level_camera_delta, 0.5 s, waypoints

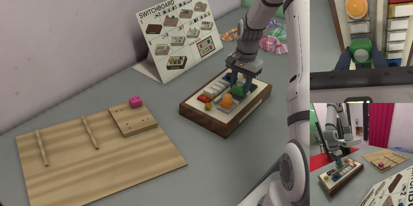R 293 688 950, 0 100 0, -75 0 66, 41. Base. Camera 788, -1 62 78, 100 1 0

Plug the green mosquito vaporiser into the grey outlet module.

R500509500500500500488 B500500500
